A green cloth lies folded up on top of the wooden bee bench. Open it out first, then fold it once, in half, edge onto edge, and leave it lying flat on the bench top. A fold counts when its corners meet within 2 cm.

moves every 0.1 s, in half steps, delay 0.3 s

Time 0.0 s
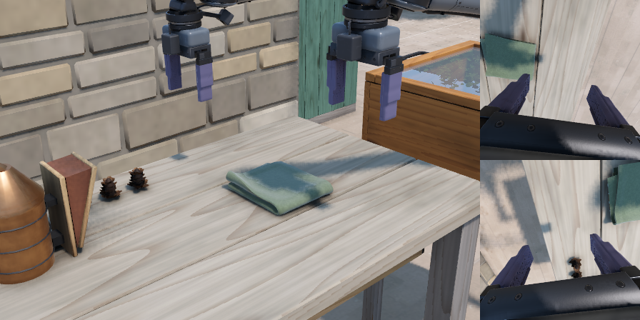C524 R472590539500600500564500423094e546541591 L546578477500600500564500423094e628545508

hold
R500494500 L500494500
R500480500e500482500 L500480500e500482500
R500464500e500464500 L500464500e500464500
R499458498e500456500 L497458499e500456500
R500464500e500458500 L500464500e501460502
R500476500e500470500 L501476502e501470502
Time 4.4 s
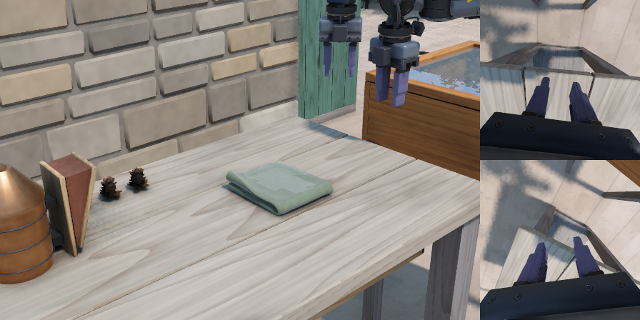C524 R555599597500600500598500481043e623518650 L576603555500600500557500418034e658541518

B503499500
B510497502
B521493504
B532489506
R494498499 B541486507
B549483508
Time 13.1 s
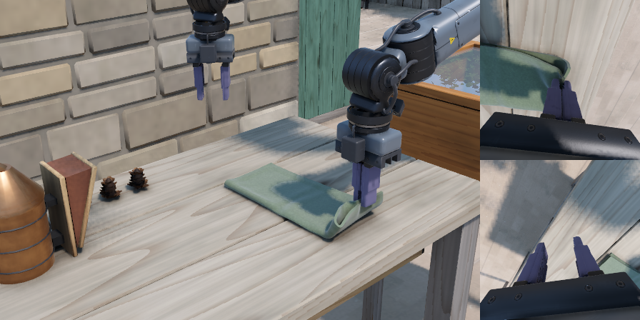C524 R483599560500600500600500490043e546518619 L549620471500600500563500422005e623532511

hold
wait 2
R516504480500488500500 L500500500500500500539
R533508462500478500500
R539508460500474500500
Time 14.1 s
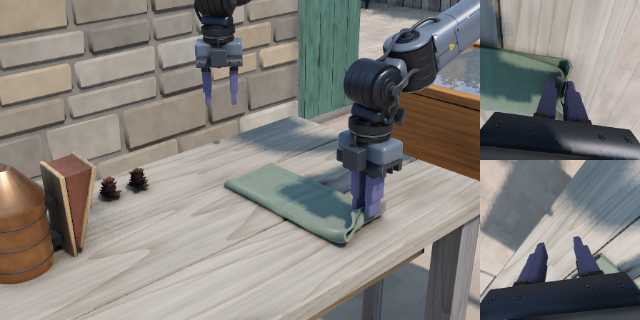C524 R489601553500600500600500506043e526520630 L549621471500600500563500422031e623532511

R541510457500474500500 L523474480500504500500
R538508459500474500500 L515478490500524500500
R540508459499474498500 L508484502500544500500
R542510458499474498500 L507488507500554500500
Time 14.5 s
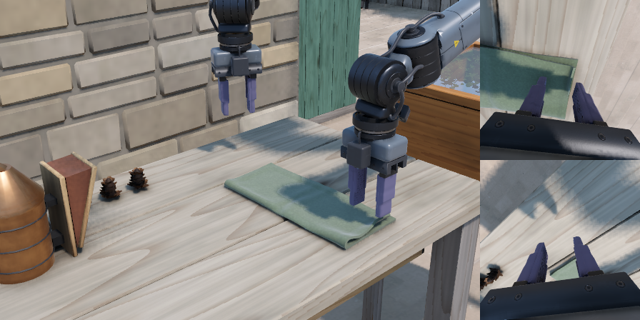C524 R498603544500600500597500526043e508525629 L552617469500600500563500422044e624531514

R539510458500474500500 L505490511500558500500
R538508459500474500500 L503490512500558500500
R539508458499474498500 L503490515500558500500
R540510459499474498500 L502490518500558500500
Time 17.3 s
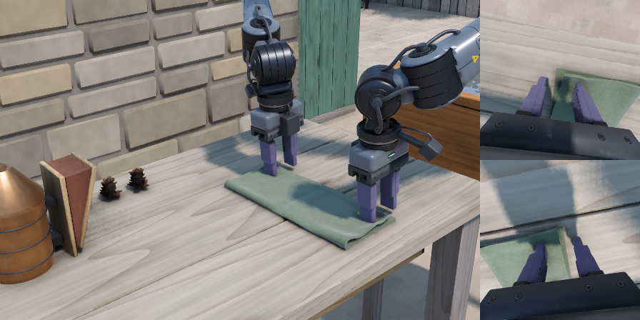C524 R517624522506600506576491564043e505537603 L555625476506600506423509436044e629532492

L500504500
R500504500
hold
L501504502
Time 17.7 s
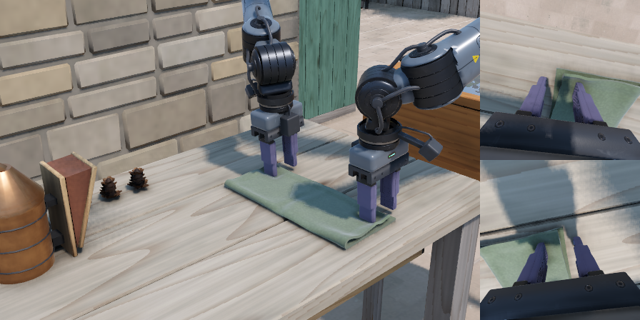C524 R517625522506600506576492564043e504537603 L555625476506600506423508436044e629532491

hold
R500502500500500500460 L501502502500500500460
R500502500500500500460 L501504502502500499460
R500502500502500499460 L500504500502500499460
hold
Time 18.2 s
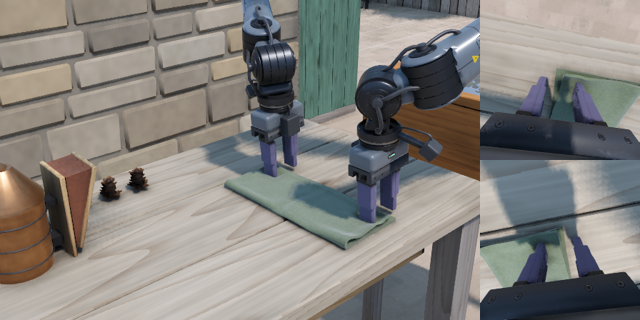C524 R517625522506600505576492564043e504537603 L555625476506600505423508436044e629532491

L503504501499500498460
R502504503499500498471 L505502504501500497473
R502502503 L505502504
hold
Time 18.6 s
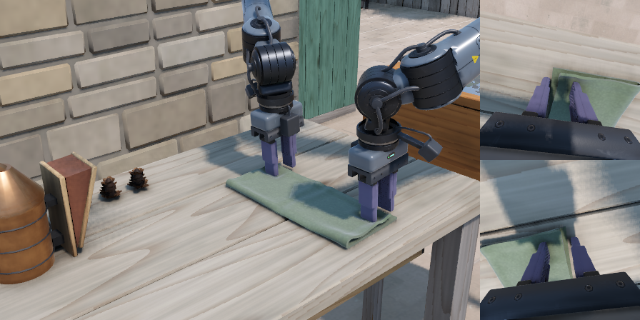C524 R516625522506600506576492564029e504538603 L555625476506600505423508436027e629532491

hold
hold
hold
hold
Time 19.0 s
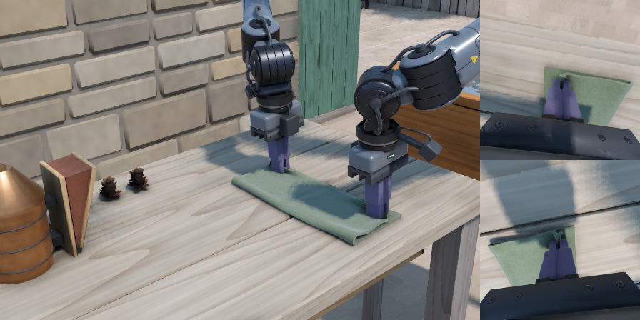C524 R517625522507600505576491564004e505537603 L555625476507600505423509436004e628532491

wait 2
L501500502
R500494500 L501494502
R497484499499500503500 L500484500498500501500
R494466494495500508500 L495466496493500507500
R488448489490500514500 L489448490490500514500
R482438483 L480438484
R472436480497500502500 L470436476498500504500
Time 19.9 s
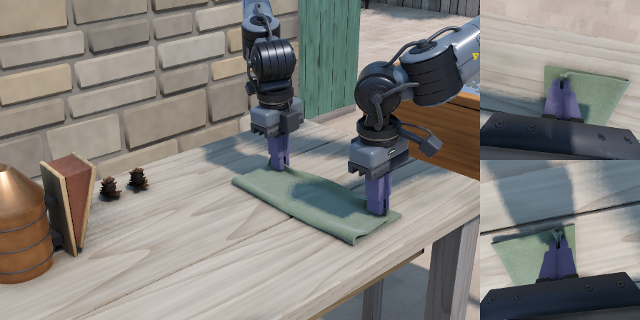C524 R516622522505600505577493564004e504537604 L555622476506600504423507436004e629531492

R464440471 L461440470
R462450467 L462450467
R474470479 L476472478
R491492494 L493490493
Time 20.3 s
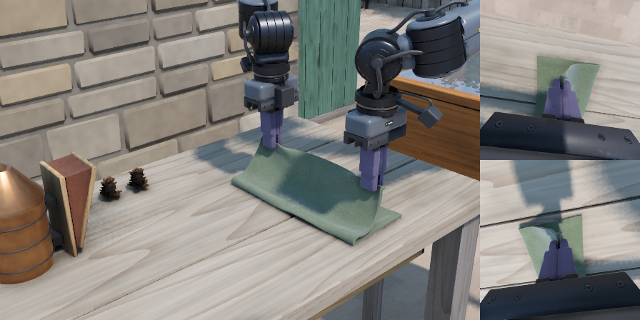C524 R510607517501600500577500564004e501537606 L549607471499600500423500436004e627532501

hold
L500500500
hold
hold
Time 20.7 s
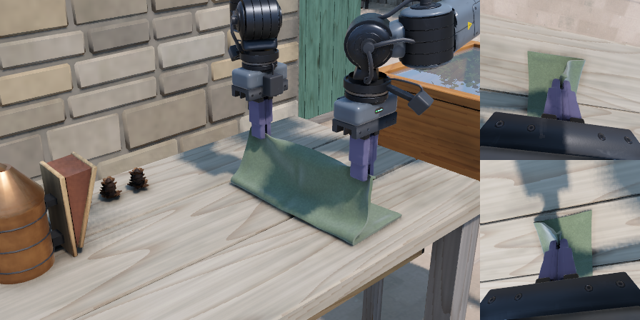C524 R507603514500600500577500564004e503537604 L546603468500600500423500436004e620534507

hold
R473488477502500499500 L473490477501498497500
R446478454505500497500 L446480454504498495500
R432484444507500493500 L431482445507500493500
R436496446508500490500 L436496446508500487500
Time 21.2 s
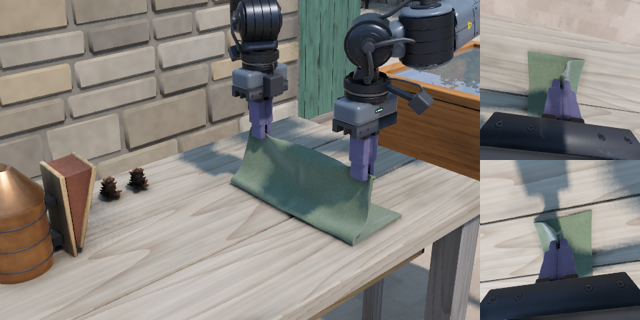C524 R507603514500600500577500564004e503537604 L546604468500600500423500436004e620534507

R440512448510500489500 L440512448508500487500
R440526448510500489500 L440524448510500489500
R444540455510500489500 L446540454510500489500
R453550461510500489500 L453552461510500489500
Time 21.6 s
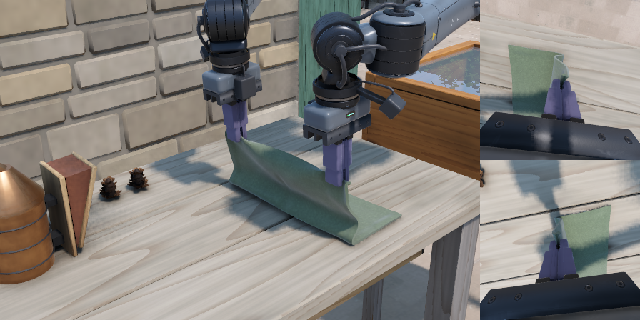C524 R494601504506600505577492564004e512540588 L533601458506600505424508436004e595539508

R464558471509500492500 L464558471508500490500
R474560479507500493500 L474558479506500491500
R483556489504500495500 L485556488506500494500
R491548494502500496500 L491548494
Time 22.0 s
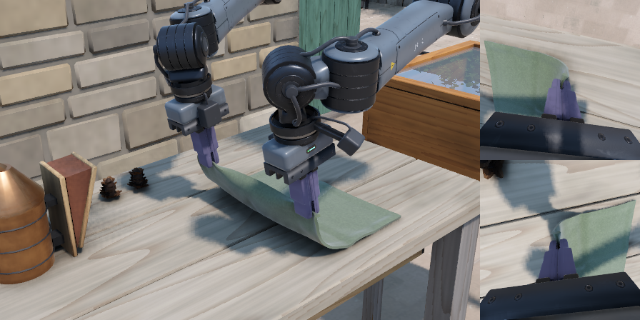C524 R482609494515598512575480563004e508540569 L521609447515598513425519437004e580540491

R499528498 L496528498502500499500
R499508498
R500500500 L500500500
hold
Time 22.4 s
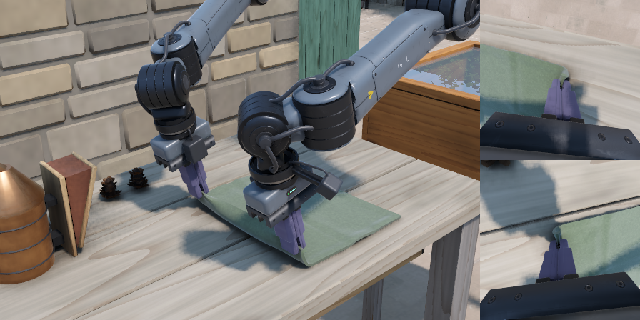C524 R478621490519597516574475562004e501538559 L517622444519597516426525438004e575538478

hold
hold
R500500500502500499540 L500500500500500500540
hold
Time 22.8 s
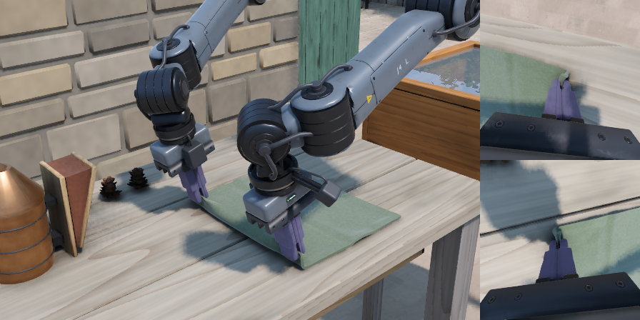C524 R478623490519597516574475562004e501538559 L517623444520597517426526438004e575538477

hold
hold
hold
hold
hold
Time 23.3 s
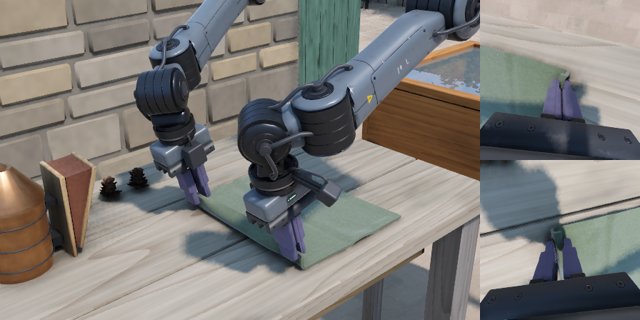C524 R478623490520597517574474562029e500538559 L517623444519597517426526438020e575538477

hold
hold
hold
R496498498 L497498499
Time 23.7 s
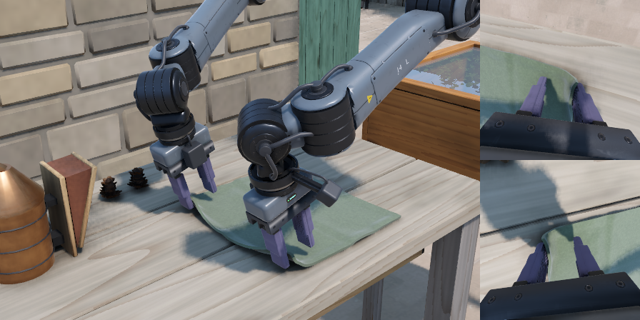C524 R478623490520597517574474562044e500538558 L517623444520597517426526438044e575538477

R493494493 L492494495
R487490487495500503500 L486488490497500502500
R482486483490500511500 L482486483492500510500
R480480487488500515500 L482480483488500515500
R481466486487500516500 L483468485485500517500
R485454488485500517500 L485452488483500518500
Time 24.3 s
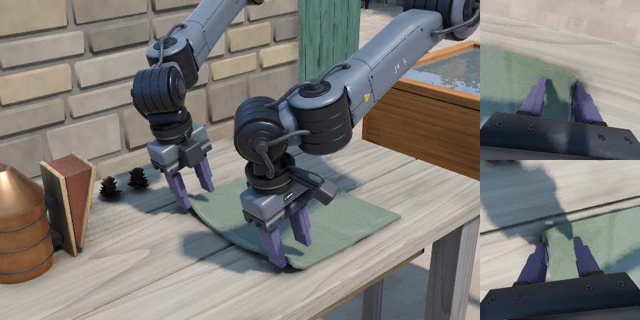C524 R476621488519597515574476562044e500538558 L515621443519597516426525438044e574538476

R492444495484500520500 L494444494486500519500
R500454500488500515500 L500456500490500514500
L501478502494500506500
R499496498
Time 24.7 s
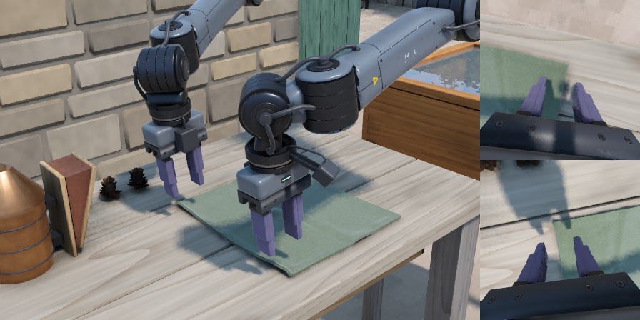C524 R472612485505600504577494564044e499540568 L511612439505600504423506436044e583540481

hold
L500502500
hold
R500506500 L500506500
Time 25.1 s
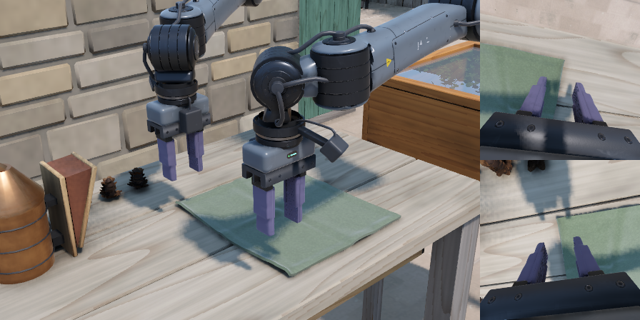C524 R472608485500600500577500564044e499540570 L511608439500600500423500436044e585540482

R504534502 L498534504500502500500
R505562504500502500500 L499562506
R503566505 L501566504
R502556503 L499556503
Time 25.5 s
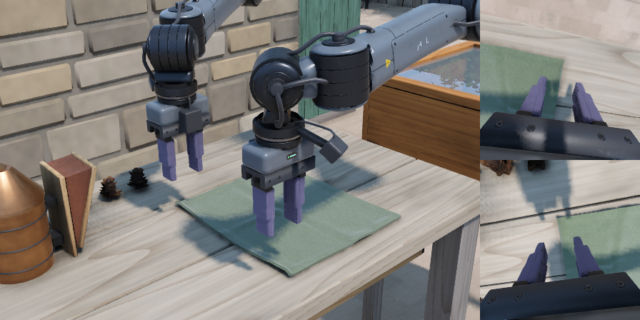C524 R472609485500600500577500564044e499540570 L511609439500600500423500436044e586540480

R501544502 L499544503
R501532502e503500493 L500532500
R500518500e505500497 L500518500
hold
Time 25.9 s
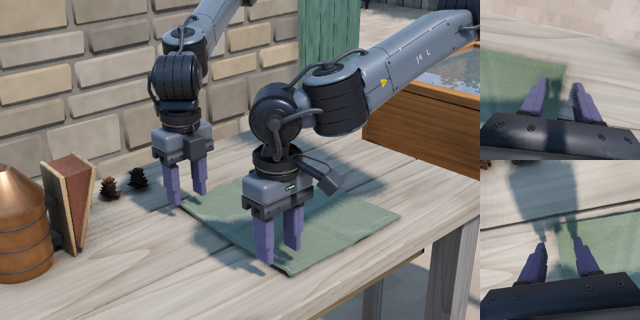C524 R473622486500600500577500563044e496540569 L511622440500600500423500436044e586539474

hold
hold
R500500500498500501460 L501502502500502500460
R500500500498500501460 L501502502500502500460
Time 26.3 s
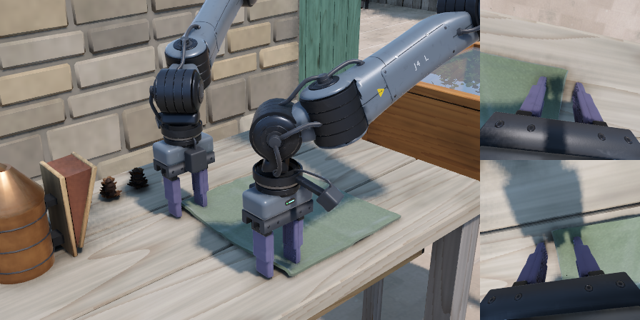C524 R473626486500600500577500564044e496540568 L511626440500600500423500436044e586539472

R500502500500500500460 L500502500498500501460
L500502500498500501462
hold
R498502501500502500466
hold
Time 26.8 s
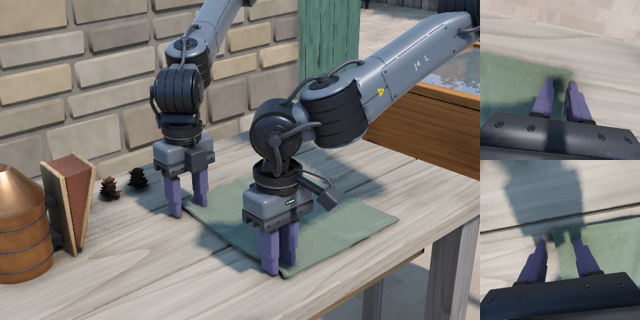C524 R473626486500600500577500564034e497540568 L511626440500600500422500437010e586539472

hold
hold
hold
hold
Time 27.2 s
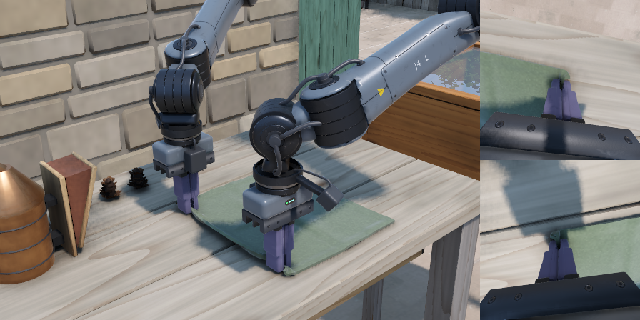C524 R473626486500600500578500563005e497540568 L511626440500600500422500437005e586539472

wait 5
R501498502 L501498502
R503490505 L504490502
R510474508 L508476509
R515454512 L514454515
R526444521 L526444521
R539444534 L540444531
R552452543 L553452542500500500500
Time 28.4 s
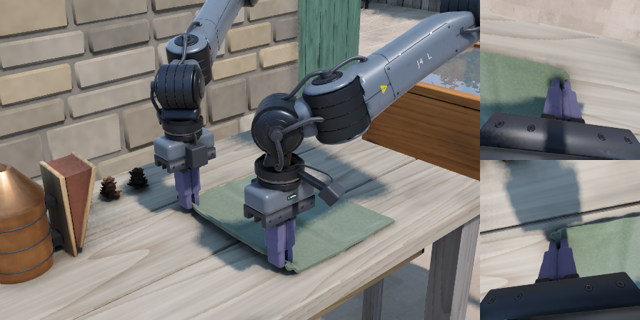C524 R474623487500600500578500563005e498540570 L512623441500600499422500437005e588539474

R559462547499500503500 L561462549498500501500
R561472549495500508500 L563472549496500505500
R562482551490500511500 L563482549492500510500
R551490541491498508500 L548490540492500510500
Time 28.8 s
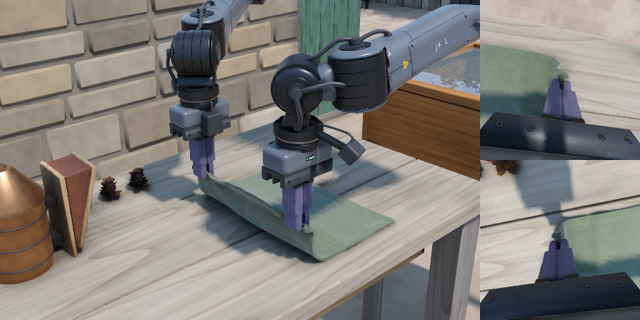C524 R484610495500600500578500563005e503541584 L522610449499600499422499437005e599540490

R525498520 L523496521
R503500501
hold
hold
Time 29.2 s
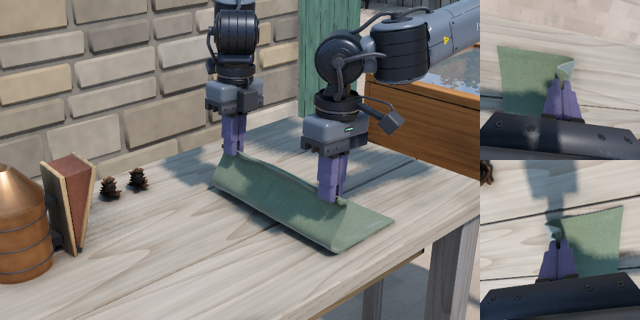C524 R495607504494600495577508563005e498539596 L533607458494600494423492437005e615537491

hold
hold
hold
hold
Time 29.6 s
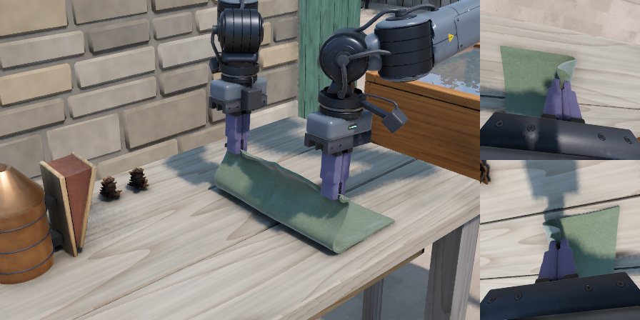C524 R496607504494600494577508563005e498539597 L533607459493600495423491437005e616537492

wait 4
R526504519495500508500 L526506519494500506500e564474466
R552510540490500514500 L551512541490500514500e616444417
R561520549488500515500 L561520549489500517500e610428387
R551526541487500513500 L552524543489500517500e576432393
R544534534489500512500 L545534535489500517500
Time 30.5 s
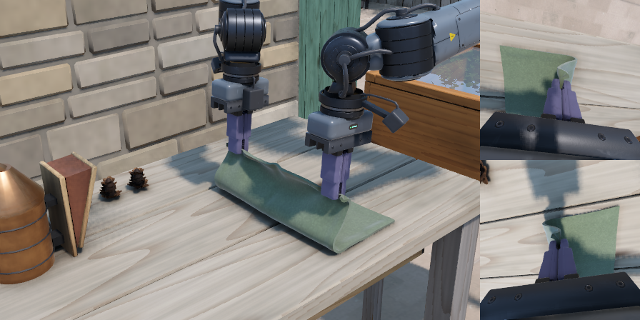C524 R497607505491599493577511563005e494538598 L535607460492599493423489437005e621535489

R543548536489500512500 L545546535488500515500
R533552529489500512500 L538550525487500513500
R516548518492500510500 L523548514490500511500
R511534510497500507500 L509534506494500506500
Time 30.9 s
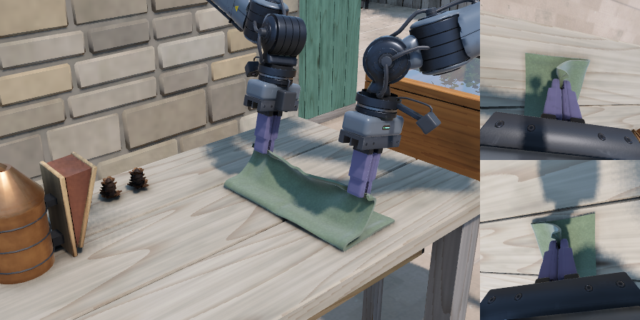C524 R509612515481597484575525561005e471533594 L546613469481597485425476438004e639522468

hold
R500502500 L500502500
hold
hold
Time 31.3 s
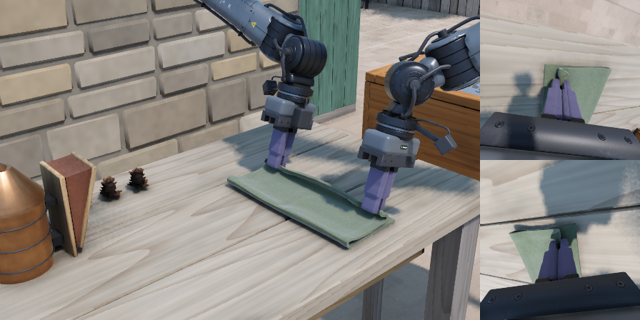C524 R514622519474594479573534559004e468533583 L552623473474594478427466441004e639521467

hold
R500500500500498500531 L500500500500500500531
hold
hold
hold
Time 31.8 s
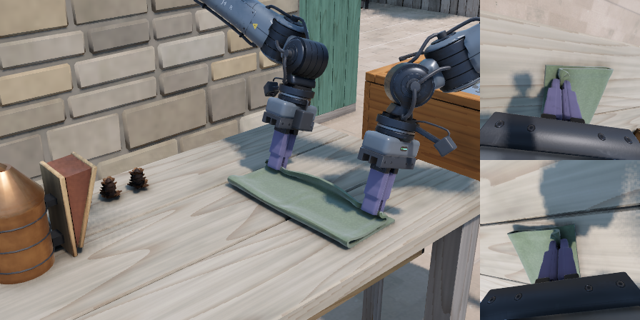C524 R514623519473594479573534559004e468533583 L552623473474594478427466440004e639521467

hold
hold
hold
hold
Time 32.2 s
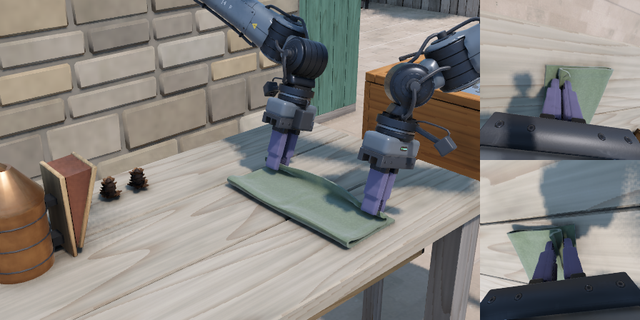C524 R514623519474594479572534560030e468533583 L552623473474594478427466440021e639521467

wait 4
L501498502
R505494504 L503494505
R510486508 L510488508
R516480513 L518480512
R519468514501502497500 L519468514502500499500
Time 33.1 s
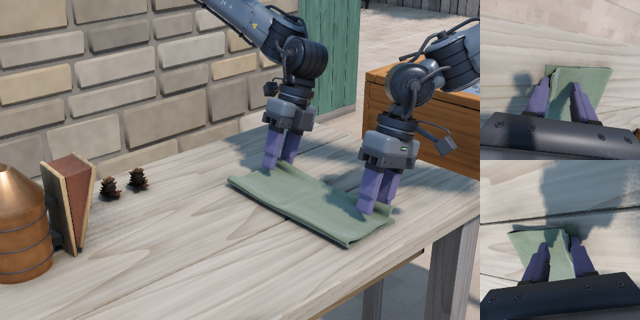C524 R514623519474594479572534560035e468533583 L552623473474594478427466440035e639521467

R517446511506502491500 L515446512506500491500
R509428506513500484500 L507428507513500484500
R501430502513500484500 L499430503513500484500
R498440501511500488500 L498440501512500485500
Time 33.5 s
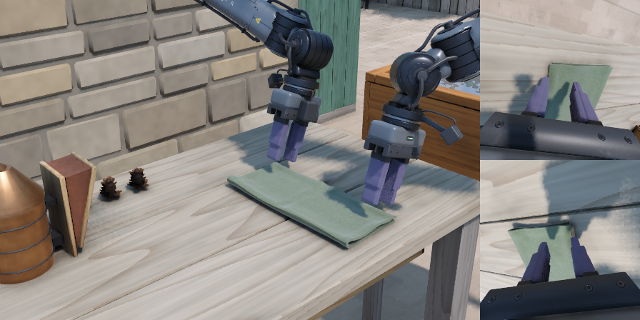C524 R518616522475595479573532560035e465532583 L556617476475595480427468440035e643517465

R497446499511500488500 L496444501513500487500
R494462499508500490500 L499460496508500490500
R498484501 L506484498
hold
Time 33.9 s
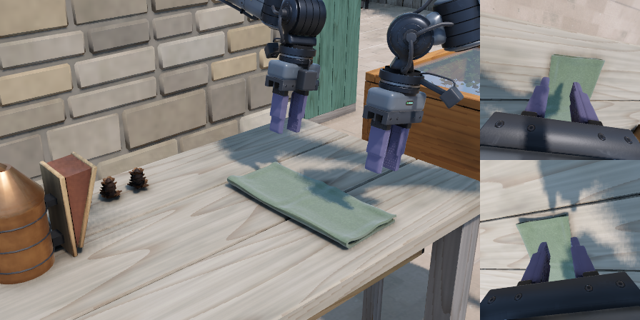C524 R518601522486598489576518562035e472532598 L555602477486598489424482438035e647516471

hold
hold
hold
R500500500
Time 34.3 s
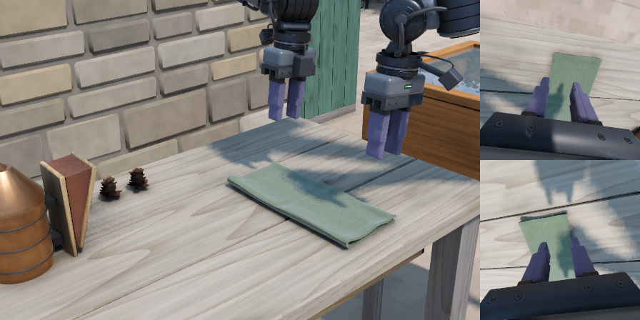C524 R518598522489599491577514563035e474533601 L556598477489599491423486437035e647517476

hold
hold
hold
hold
